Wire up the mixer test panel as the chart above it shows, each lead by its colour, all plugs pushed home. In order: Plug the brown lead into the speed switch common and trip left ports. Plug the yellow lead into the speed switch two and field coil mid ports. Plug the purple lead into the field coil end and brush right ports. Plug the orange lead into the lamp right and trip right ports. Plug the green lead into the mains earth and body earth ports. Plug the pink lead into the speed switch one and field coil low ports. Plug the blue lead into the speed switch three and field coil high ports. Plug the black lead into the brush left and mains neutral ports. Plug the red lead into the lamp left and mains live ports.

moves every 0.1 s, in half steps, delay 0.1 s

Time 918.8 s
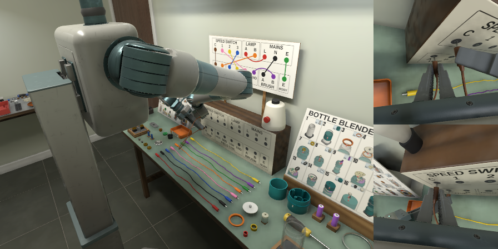C527 R515648578515573567547555431011e542566463 L514669577568573489547446431011e410559592

R515498508 L517498506
R515498508 L515498508
R515498508 L517498509
R520500509 L519498512
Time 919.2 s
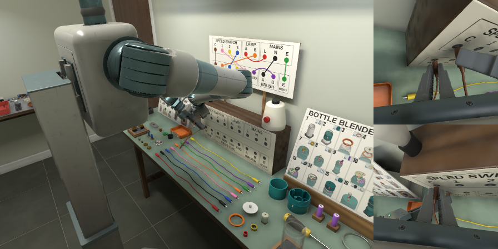C527 R516648579514573567547554430011e542565464 L516669578567573489547446431011e412558592

R522500512 L522498512
R522500512 L520498509
hold
R514498506 L515498508
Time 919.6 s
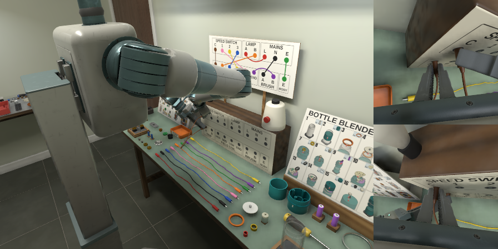C527 R517648579514573567547554430011e542565464 L517669578567573488547446431011e414557592

R511498503 L511498506
R507498502 L507498502
R503498497 L503498500
R502498496e497498503 L501498499
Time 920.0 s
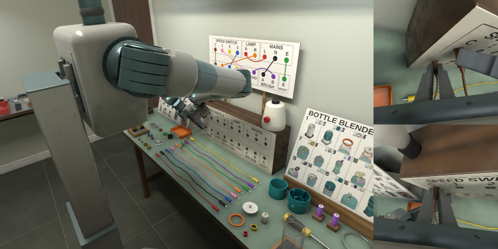C527 R517648579514573567547554430011e542565464 L517669578567573488547445431011e414557592

R502498496
hold
hold
R502496496 L500498497500500500500
hold
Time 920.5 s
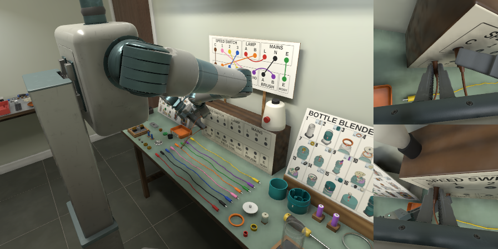C527 R517648579515573567547555431011e542564464 L517669578568573489547446431011e413558592

hold
hold
R502496496500500500515 L499498496500500500519
hold
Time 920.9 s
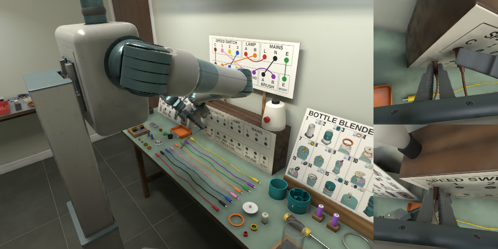C527 R517648579515573567547555431011e542564464 L517669578568573488547445431011e412558592

hold
hold
L499496499
R496494493 L497494500
